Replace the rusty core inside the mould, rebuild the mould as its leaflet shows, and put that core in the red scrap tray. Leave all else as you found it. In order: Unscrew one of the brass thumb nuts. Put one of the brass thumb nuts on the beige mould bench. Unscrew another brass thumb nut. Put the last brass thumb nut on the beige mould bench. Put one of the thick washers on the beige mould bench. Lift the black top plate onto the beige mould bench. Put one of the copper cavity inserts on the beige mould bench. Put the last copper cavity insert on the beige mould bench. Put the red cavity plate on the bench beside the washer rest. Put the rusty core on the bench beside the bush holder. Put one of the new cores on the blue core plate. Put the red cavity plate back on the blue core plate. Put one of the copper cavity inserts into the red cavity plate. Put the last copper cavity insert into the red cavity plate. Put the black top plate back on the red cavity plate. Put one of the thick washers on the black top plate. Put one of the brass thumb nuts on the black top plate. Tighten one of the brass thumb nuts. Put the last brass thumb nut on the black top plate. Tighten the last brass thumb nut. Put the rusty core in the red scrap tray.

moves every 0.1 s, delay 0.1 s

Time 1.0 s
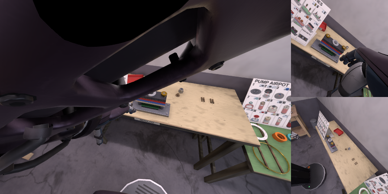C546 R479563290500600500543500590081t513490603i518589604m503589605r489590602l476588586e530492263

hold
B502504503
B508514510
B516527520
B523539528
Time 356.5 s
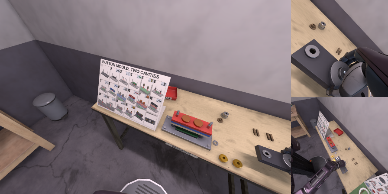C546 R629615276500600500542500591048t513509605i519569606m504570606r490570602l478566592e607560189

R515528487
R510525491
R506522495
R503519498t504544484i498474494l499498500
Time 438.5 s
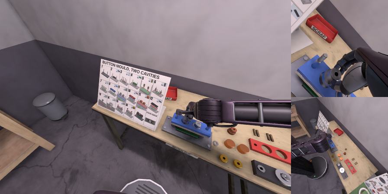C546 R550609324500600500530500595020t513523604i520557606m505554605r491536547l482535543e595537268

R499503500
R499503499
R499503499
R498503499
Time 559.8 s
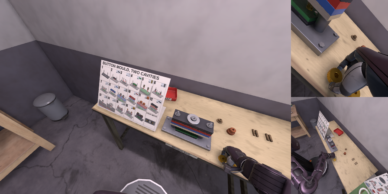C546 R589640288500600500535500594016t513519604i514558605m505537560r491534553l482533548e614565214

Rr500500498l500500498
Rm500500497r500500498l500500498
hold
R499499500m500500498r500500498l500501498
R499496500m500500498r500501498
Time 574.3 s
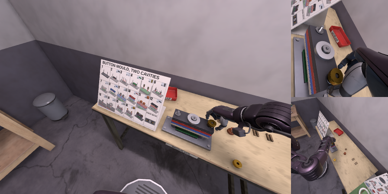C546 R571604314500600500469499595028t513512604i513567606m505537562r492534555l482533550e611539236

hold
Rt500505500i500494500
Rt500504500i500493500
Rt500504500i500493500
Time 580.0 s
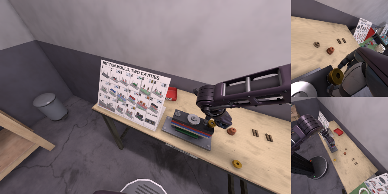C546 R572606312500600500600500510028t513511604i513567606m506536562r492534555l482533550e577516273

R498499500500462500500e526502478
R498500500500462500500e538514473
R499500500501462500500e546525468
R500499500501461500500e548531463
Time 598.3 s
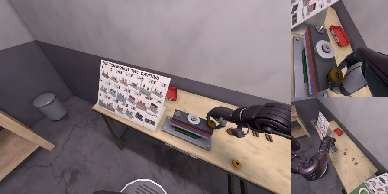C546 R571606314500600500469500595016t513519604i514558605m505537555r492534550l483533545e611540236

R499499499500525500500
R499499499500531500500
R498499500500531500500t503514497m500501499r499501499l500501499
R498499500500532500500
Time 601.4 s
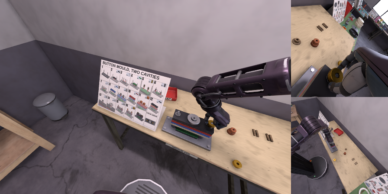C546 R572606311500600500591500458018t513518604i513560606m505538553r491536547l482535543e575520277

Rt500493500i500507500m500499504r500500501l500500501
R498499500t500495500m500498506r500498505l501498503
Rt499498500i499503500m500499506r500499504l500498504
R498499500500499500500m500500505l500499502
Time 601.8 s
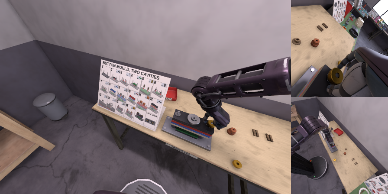C546 R571606311500600500591500458027t514512604i513566606m505536557r492535550l482534545e575520277

R499500500500489500500t499500500m500500504r500499503l500500501e499494497
R499500500500475500500l500500501
R499499499500464499500r500499503
R499499499500461500500l500500501
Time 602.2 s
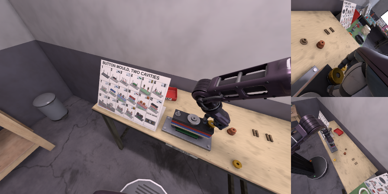C546 R572606312500600500597500477027t513512604i512567606m505536562r492534554l482533547e575518276

R499499499500461500500l500500501
R499499500500462500500l500500501
R499499500500461500500l501500502
R499499500500462500500e531507476
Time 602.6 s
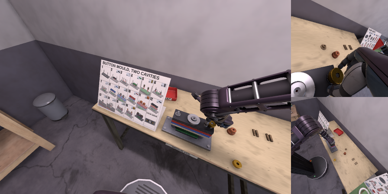C546 R572606312500600500596500529027t513512604i512567606m505536562r492533555l482533549e579515271

R499500499500462500500e543520471
R500501499501461500500e548530466
R500500500501461500500e545532462
R499500500500461500500e541535460
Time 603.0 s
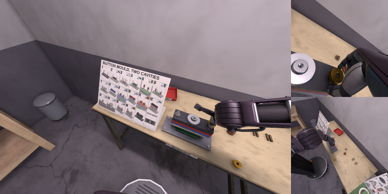C546 R572606313500600500569500572027t513512604i512567606m505536562r492533555l482533550e593521260

R499499500500461500500e535535460
R499499500500461501500e529534461
R500499500500462501500e523531464
R500500500500461500500e517529469
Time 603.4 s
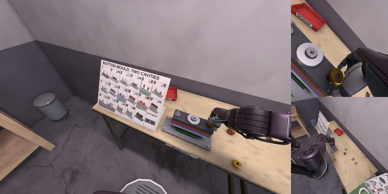C546 R571606313500600500525500597027t513512604i512567606m505536562r492533555l482533550e606533246

R500500500500461500500e511521476
R499500500500462500500
R499499501501473501500
R499499501
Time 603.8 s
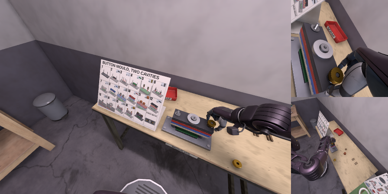C546 R571605314500600499475501597027t513512604i512567606m505536562r492533555l482533550e611540237

R499500500500496500500
Rt500504500i500496500
Rt500505500i500495500
Rt500505500i500494500
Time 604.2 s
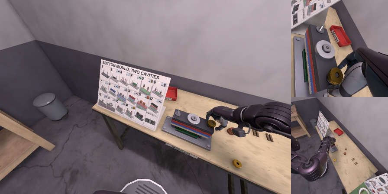C546 R571605314500600500469500595024t513514604i512565606m505536562r492533555l482533550e611540236

Rt500504500i500494500
Rt500504500i500494500
Rt500504500i500499500
Rt500501500i500497499
Rt500506499i501491498m500500499l500500499
Rt501511497i502485496m500500498r500500498l500500498
Rt501514496i502483495m500500497
Rm500500497r500500497l500500498
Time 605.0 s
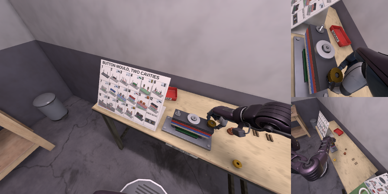C546 R571605314500600500469500595015t513520604i512558605m505536561r492533554l482533549e611540236

Rt501514497i503484496m500500497l501500498
R498499499500505500500m500500497r500500498
R498499499500515500500t501512497i502486496r500500498l500500498
R498499499500525500500t501513497i502484496m500500497r500500498
R498499499500531500500t502514497r500500498l500500498
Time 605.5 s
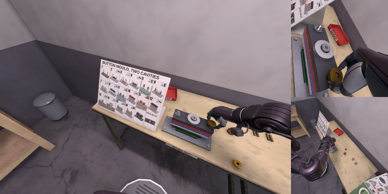C546 R571605314500600500476500597015t512520604i513558605m505536556r492533551l483533546e611540236

R498499500501533500500t503514497r500501498
R498500500501533500500m500501499l500501498
R498500500500532499500
R498500499500532499500e492497524
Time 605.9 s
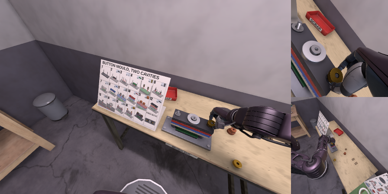C546 R572605314499600500517500599015t511519604i512558605m505536554r492534549l482534544e610542241

R498500499500532500500t504515497m500501499r500501499l500501499e489491527
R497500499500532500500e484481529
R497499499500532500500e478473532
R497499500500533499500e472468533
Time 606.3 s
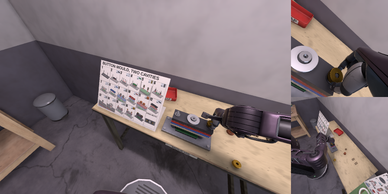C546 R572606313499600500555500583016t511520604i512558605m505538553r492535548l482535543e606540250

R497500500500532499500r499501499e468467533
R497500500499533499500e464467531
R498500500499533500500t505514496e462468529
R498500500500533500500e461471526
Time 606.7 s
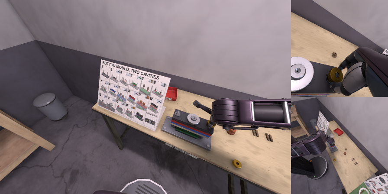C546 R572605313500600500584500554015t511520604i512558606m505538553r491536547l482535542e595527262

R498499500500532500500e459473524
R498499501500532499500e461479521
R498499501500532500500e468488518
R498499501500533500500
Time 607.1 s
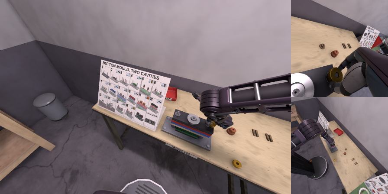C546 R572606312500600500599500514016t512520604i512558606m505538553r491536547l482535542e581517271

R498499501500533500500e482501514
R499500502500532500500
R499500502500528500500
R499500501500517500500
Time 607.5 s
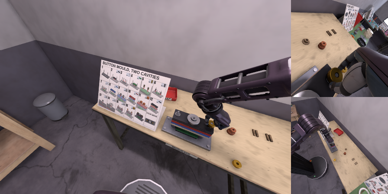C546 R572606311500600500596500472016t512520604i512558606m505538553r491536547l482535542e574517277

hold
hold
hold
hold
Rt503509498i501491498
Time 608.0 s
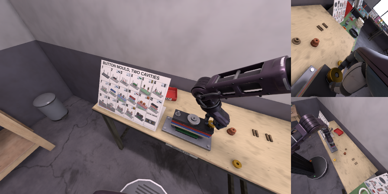C546 R572606311500600500591500458016t512520604i512558606m505538553r491536547l482535542e574519278

Rt500501500i500498500
Rt500498500i500502500
Rt500496500i500504500
Rt501493500i501509500m500500501r500499501l500500501
Rt501493500m500499505r501498503l501498502
Rt500497500i500504499m500498506r500499505l500499503
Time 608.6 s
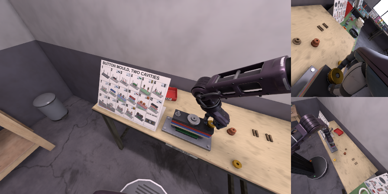C546 R572606311500600500591500458025t512514604i512565606m505538553r491535547l481535543e573519278

Rt500499500m500499506l501498503
R499499500500495500500i500499500m500500505r500500502l500499504
R499499500500482500500r500500502
R499499499500469500500l500500502e502489490
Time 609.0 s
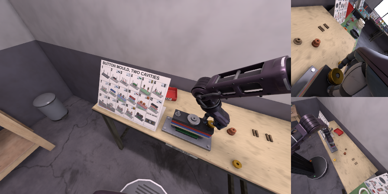C546 R572606312500600500593500462028t512512604i512567605m505536561r491534552l482533547e574519277

R499499499500463500500r500500502
R498499499500461500500r500500502l501500502
R498499499500461500500
R499500499500461500500r500500501l500500501e523499481
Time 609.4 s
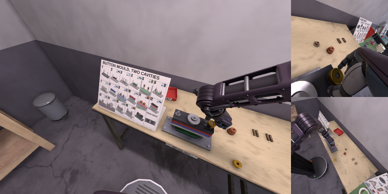C546 R572606312500600500600500510028t512511604i513566606m505537562r491534554l482532549e576514273

R499500499501462500500e532507478
R499500500501462500500e541516473
R499500500501461500500e546524468
R499500500500461500500e547531464
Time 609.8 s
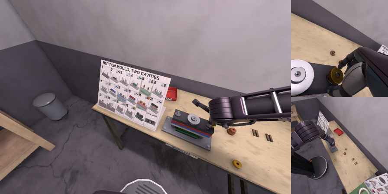C546 R572606312500600500582500557028t512511604i513566606m505537562r491534555l482532550e586516265

R499499500500461500500e544534461
R499499500500461500500e538535460
R500500500501462500500e532534460
R500500500501462500500e526532462
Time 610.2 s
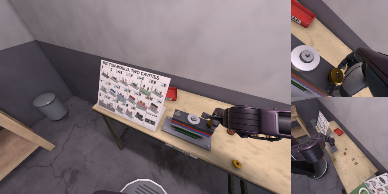C546 R571606313500600500543500590028t512511604i513566606m505537562r491534555l482532550e602528251

R500500500500461500500e520530466
R500500500500460500500e514523473
R500500500500461501500e509517480
R499499501500467501500
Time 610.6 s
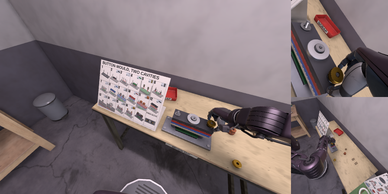C546 R571606313500600500493500600028t512511604i513566606m505537562r491534555l482532550e610539239

R499499501500480500500
hold
hold
Rt500505500i500495500
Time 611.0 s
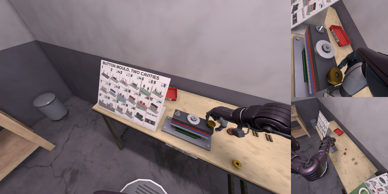C546 R571606314500600500469500595028t512511604i513566606m505537562r491534555l482532550e611541236

hold
Rt500505500i500494500
Rt500504500i500494500
Rt500504500i500494500
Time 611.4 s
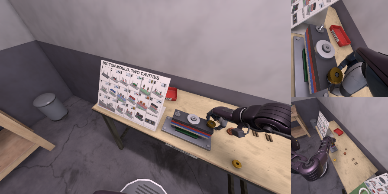C546 R571606314500600500469500595020t512517604i513561606m505537562r491534555l482532550e611541236

Rt500504500i500499499
Rt500504500
Ri501492498
Rt501508498i502485497m500500498r500500498l500501498
Rt501513496i502481495m500500497l501500498
Rt501514496r500500498l501500498
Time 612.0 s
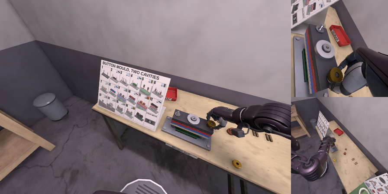C546 R571606314500600500469500595016t512520605i513559605m505537561r491534555l482533549e611541236

Ri502484496m500500497r500500498l501500498
Rr500500498
Rm500500497r500500498l500500498
hold
Rm500500497r500500498l500500498
R499500499500509500500
